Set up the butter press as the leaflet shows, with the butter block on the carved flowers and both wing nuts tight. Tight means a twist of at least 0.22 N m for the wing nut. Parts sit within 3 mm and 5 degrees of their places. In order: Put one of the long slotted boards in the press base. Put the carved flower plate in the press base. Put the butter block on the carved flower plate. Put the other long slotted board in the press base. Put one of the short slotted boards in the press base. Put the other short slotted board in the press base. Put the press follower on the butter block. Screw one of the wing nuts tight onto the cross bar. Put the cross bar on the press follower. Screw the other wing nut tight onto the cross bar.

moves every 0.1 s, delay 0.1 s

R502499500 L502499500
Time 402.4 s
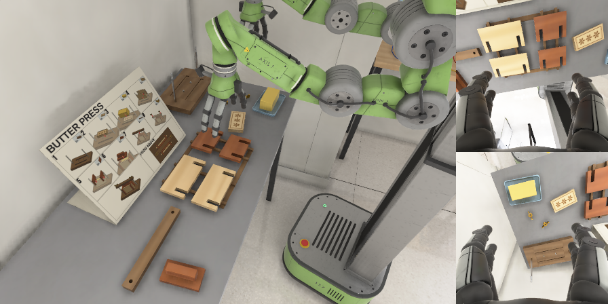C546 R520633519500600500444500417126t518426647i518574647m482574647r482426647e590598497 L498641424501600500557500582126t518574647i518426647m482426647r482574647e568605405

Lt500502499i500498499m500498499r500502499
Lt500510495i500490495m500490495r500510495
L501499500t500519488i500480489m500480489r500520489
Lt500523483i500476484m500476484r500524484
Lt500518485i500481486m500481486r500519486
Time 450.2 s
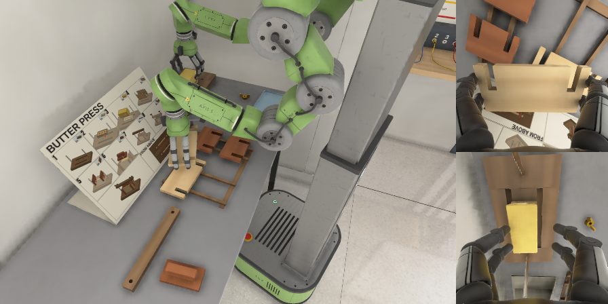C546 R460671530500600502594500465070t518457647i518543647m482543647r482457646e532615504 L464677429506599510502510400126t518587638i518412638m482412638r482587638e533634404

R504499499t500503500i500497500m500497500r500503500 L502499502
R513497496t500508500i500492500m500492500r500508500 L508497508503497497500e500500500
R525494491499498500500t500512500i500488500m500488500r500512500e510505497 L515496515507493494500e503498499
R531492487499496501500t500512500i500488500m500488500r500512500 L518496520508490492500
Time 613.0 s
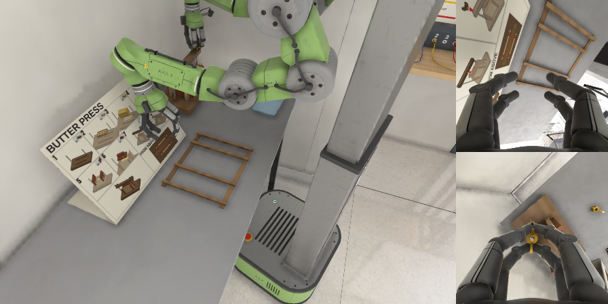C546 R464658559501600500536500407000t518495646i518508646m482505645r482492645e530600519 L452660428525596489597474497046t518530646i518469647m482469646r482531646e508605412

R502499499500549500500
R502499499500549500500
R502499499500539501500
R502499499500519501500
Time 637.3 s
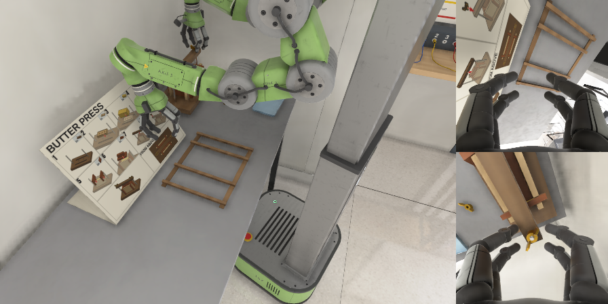C546 R465658560500600500417500556042t519471646i518529647m482529647r482471647e530604519 L452660428526596489597474497046t518530646i518469647m482469646r482531646e508605412

R502500499500447500500
R501499499500447500500
R501499499500448500500
R501499500500448500500
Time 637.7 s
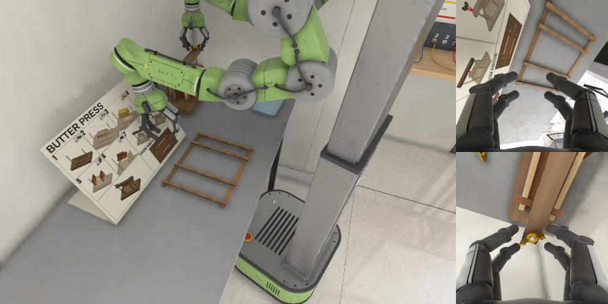C546 R464658560500600500402500481042t519471646i518529647m482529647r482471647e530603519 L452660428526596489597474497046t518530646i518469647m482469646r482531646e508605412

R502500500500448500500
R502499500500447500500
R502498500500447500500
R501498500500448500500
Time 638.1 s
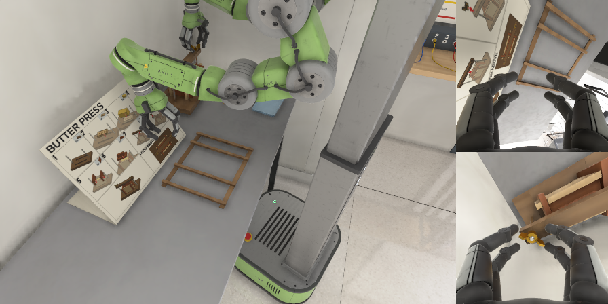C546 R464658560500600500443500418042t519471646i518529647m482529647r482471647e531602519 L451660428526596489597474497046t518530646i518469647m482469646r482531646e508605412

R501499499500448500500
R502500499500448500500
R501499500500447500500
R501499500500447500500
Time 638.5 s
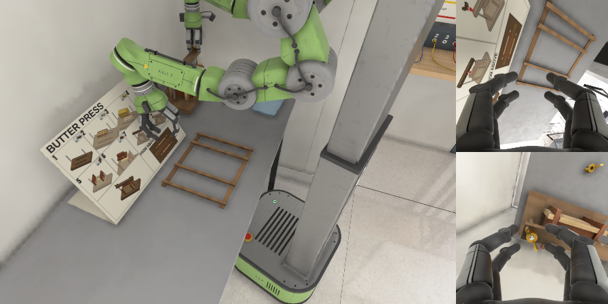C546 R464658559501600499516499401042t519471646i518529647m482529647r482471647e530601519 L451660428526596489597474497046t518530646i518469647m482469646r482531646e508605412

R501499500500447500500
R501499499500447500500
R501499499500448500500
R502499499500448501500
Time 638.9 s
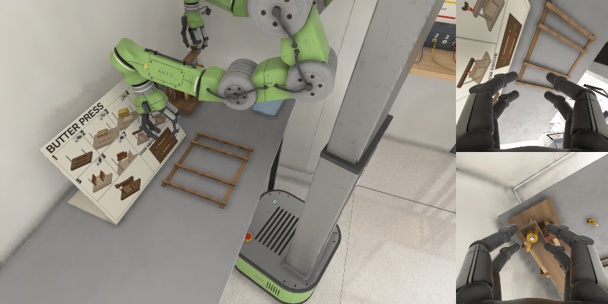C546 R465658559501600500580499441042t519471646i518529647m482529647r482471647e530598519 L452660428526596489597474497046t518530646i518469647m482469646r482531646e508605412

R502500499500448501500
R502500500500447500500
R501499500500447500500
R501498500500448500500
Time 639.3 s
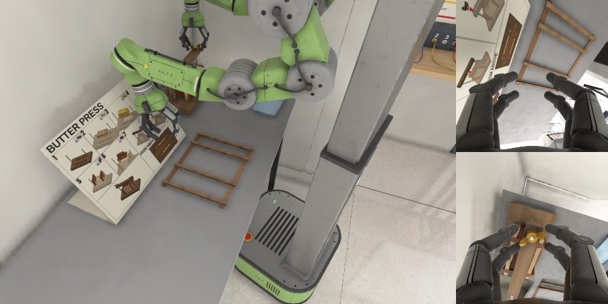C546 R465658559501600500599499514042t519471646i518529647m482529647r482471647e530597519 L452660428526596489597474497046t518530646i518469647m482469646r482531646e508605412

R502499499500448500500
R502499499500448501500
R502499499500448501500
R501499500500447500500
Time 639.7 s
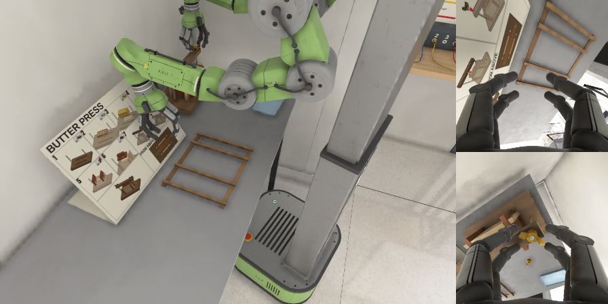C546 R466658559500600500562500579042t519471646i518529647m482529647r482471647e531595518 L451660428526596489597474497046t518530646i518469647m482469646r482531646e508605412

R502500500500447500500
R501499500500451500500
R502499500500469500500
R501499500500488500500
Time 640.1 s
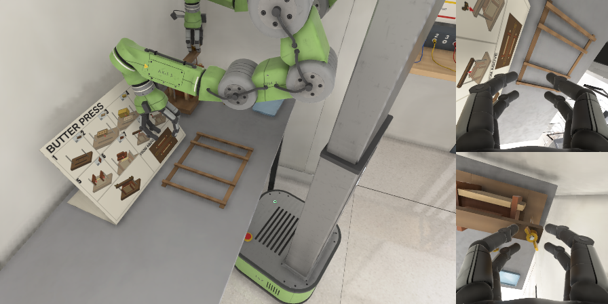C546 R465658560500600500494500600042t519471646i518529647m482529647r482471647e531592519 L452660428526596489597474497046t518530646i518469647m482469646r482531646e508605412

hold
hold
Rt499502500i500497500m500497500r500503500
Rt499504500i500495500m500495500r500505500
Rt500504500m500495500r500505500
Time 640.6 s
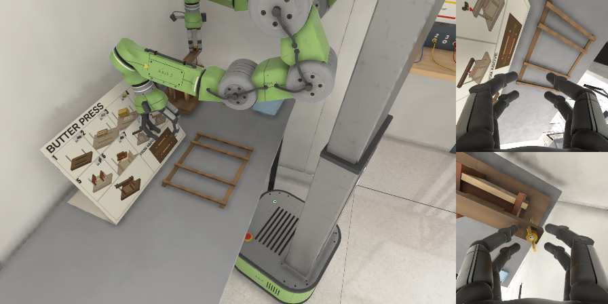C546 R465658560500600500490500599040t518472646i518528647m482528647r482472647e531592519 L452660428526596489597474497046t518530646i518469647m482469646r482531646e508605412

Rt500504500i500495500m500495500r500505500
Rt500504500i500495500m500495500r500505500
Rt500504500i500495500m500495500r500505500
Rt500504500i500495500m500495500r500505500
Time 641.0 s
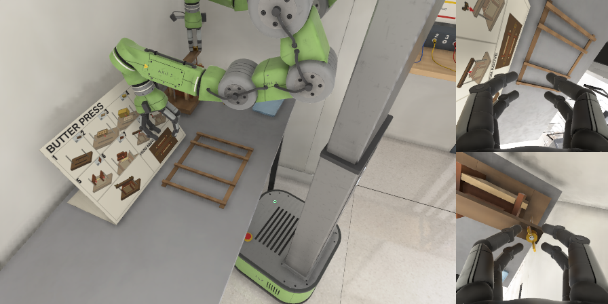C546 R465658560500600500490500600029t518478646i518522647m482522647r482478647e531592519 L452660428526596489597474497046t518530646i518469647m482469646r482531646e508605412

Rt500504500i500495500m500495500r500505500
Rt500504500i500495500m500495500r500505500
Rt500504500i500495500m500495500r500506500
Rt500504500i500495500m500495500r500506500
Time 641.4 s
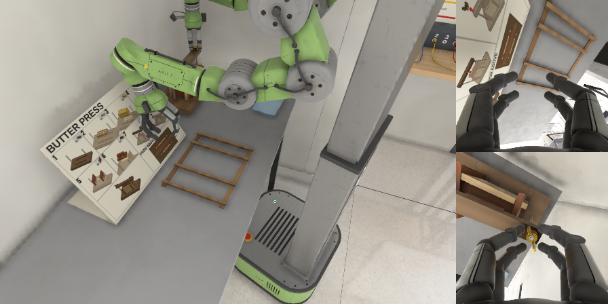C546 R465658560500600500490500600018t518483646i518516647m482516647r482484647e531592519 L452660428526596489597474497046t518530646i518469647m482469646r482531646e508605412

Rt500504500i500495500m500494500r500506500
Rt500504500i500495500m500494500r500506500
Rt500504500i500495500m500499499r500506499
Rt500499500i500495500m500500499r500506500
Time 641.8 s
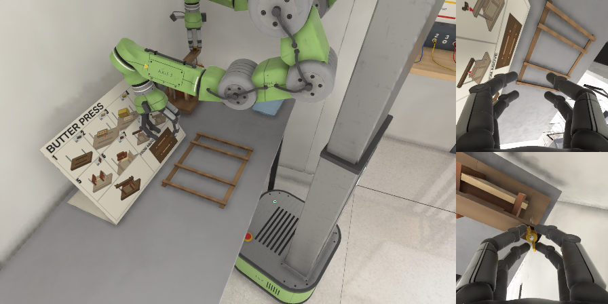C546 R465658560500600500490500600008t518487647i518511647m482512647r482491647e531592519 L452660428526596489597474497046t518530646i518469647m482469646r482531646e508605412

Ri500495500
Rt500506498i500493497m500491497r500507497
Rt500519491i500477486m500474486r500523485
Rt500529484i500465473m500460474r500537472
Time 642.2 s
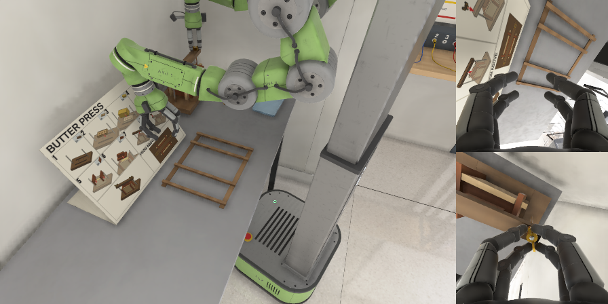C546 R465658560500600500490500600001t518489646i518505646m482511646r482495647e531592519 L452660428526596489597474497046t518530646i518469647m482469646r482531646e508605412

Rt500530481i500461468m500457468r500540467
R501498499500502500500i500462470m500459470
R501498499500508500500t500528482
R501499499500517500500
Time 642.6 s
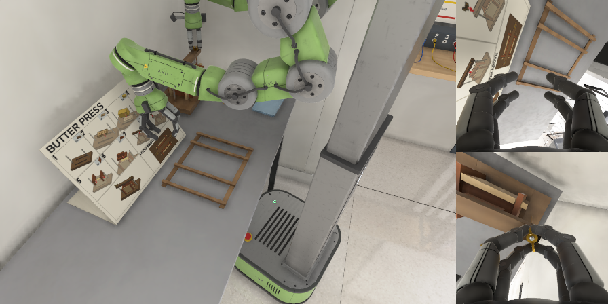C546 R465658560500600500493500600000t518491645i518504645m482509645r482496645e531592519 L451660428526596489597474497046t518530646i518469647m482469646r482531646e508605412

R501500500500531500500
R501500500500543500500
R502499500501549500500
R502499500501550500500
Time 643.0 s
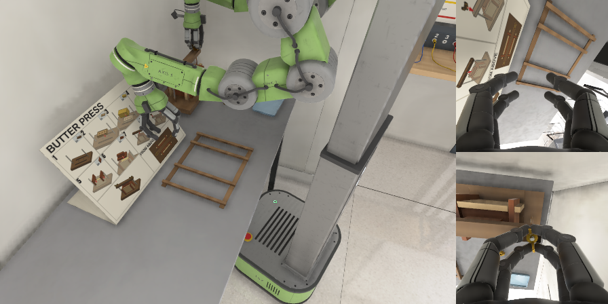C546 R466658560500600500541500591000t518491645i518504645m482509645r482496645e531594519 L452660428525596489597474497046t518530646i518469647m482469646r482531646e508605412

R501499500500551500500
R501499500500551501500
R502499500500550500500
R501499500500547500500
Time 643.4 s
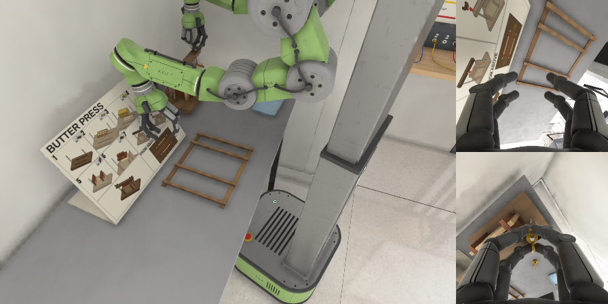C546 R465659559500600500592500539000t518491645i518504645m482509645r482496645e531597519 L452660428526596489597474497046t518530646i518469647m482469646r482531646e508605412

R501499500500530500500
hold
R502499500500502500500
hold
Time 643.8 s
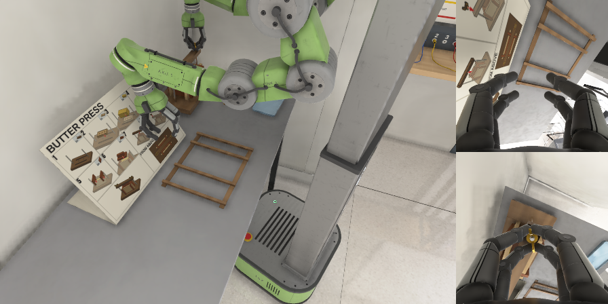C546 R465659559500600500600500505000t518491645i518504645m482509645r482496645e531598519 L452660428526596489597474497046t518530646i518469647m482469646r482531646e508605412

hold
R502499500500522500500
R501499500500544500500
R502499500500554500500
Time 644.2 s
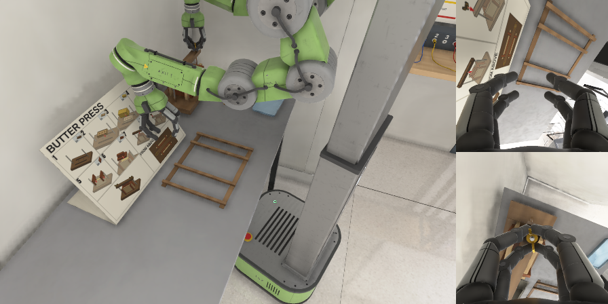C546 R465659559500600500598500483000t518491645i518504645m482509645r482496645e531599519 L451660428526596489597474497046t518530646i518469647m482469646r482531646e508605412

R502499500500551500500
R502499500500533500500
hold
hold
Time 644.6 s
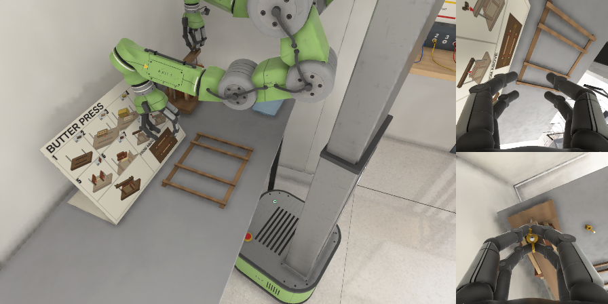C546 R465659559500600500573500431000t518491645i518504645m482509645r482496645e531600519 L451660428526596489597474497046t518530646i518469647m482469646r482531646e508605412

hold
R502499499500522500500
R502499499500545500500
R502499499500554500500
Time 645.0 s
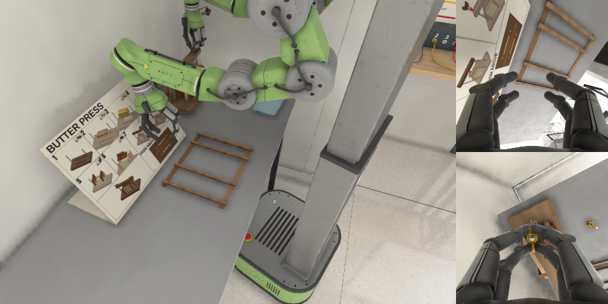C546 R464659559500600500556500417000t518491645i518504645m482509645r482496645e531601519 L451660428526596489597474497046t518530646i518469647m482469646r482531646e508605412

R502499499500551500500
R502499499500532500500
R502499499500512500500
hold
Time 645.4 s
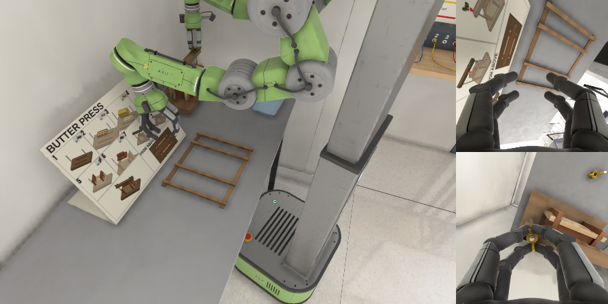C546 R464659559500600500501500400000t518491645i518504645m482509645r482496645e531602519 L451660428526596489597474497046t518530646i518469647m482469646r482531646e508605412

hold
R502499499500522500500
R502499499500544500500
R501499499500554500500
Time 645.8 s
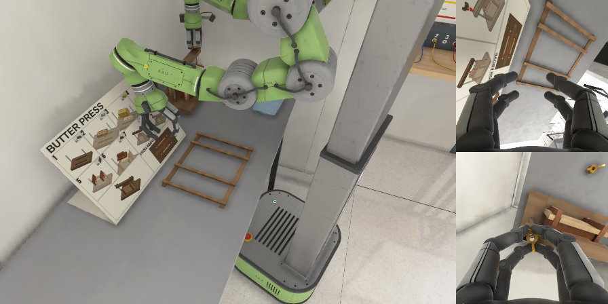C546 R464659559500600500479500402000t518491645i518504645m482509645r482496645e531602519 L451660428526596489597474497046t518530646i518469647m482469646r482531646e508605412

R501499499500551500500
R501499499500533500500
hold
hold
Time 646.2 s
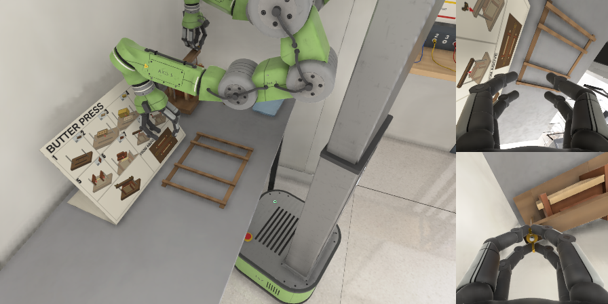C546 R464659560500600500429500430000t518491645i518504645m482509645r482496645e530603519 L452660428525596489597474497046t518530646i518469647m482469646r482531646e508605412

Rm500459469r500539469
R501499499500504500500
R501499499500522500500
R501499499500542500500
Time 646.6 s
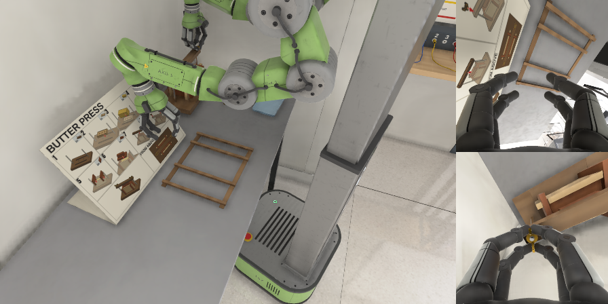C546 R464659560500600500425500434000t518491645i518504645m482509645r482496645e530603519 L452660428526596489597474497046t518530646i518469647m482469646r482531646e508605412

R501499499500553500500
R501499499500551500500
R501499499500533501500
hold
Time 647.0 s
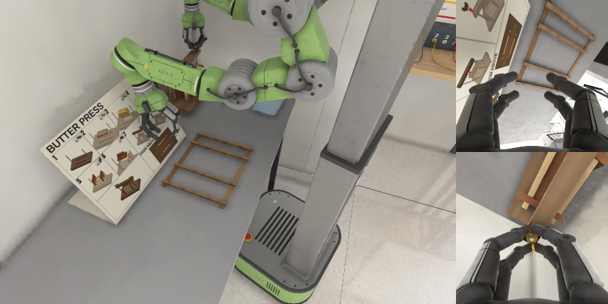C546 R464659560500600500400500498000t518491645i518504645m482509645r482496645e530604519 L452660428526596489597474497046t518530646i518469647m482469646r482531646e508605412

R501499499500502500500
hold
hold
R501499499500522500500
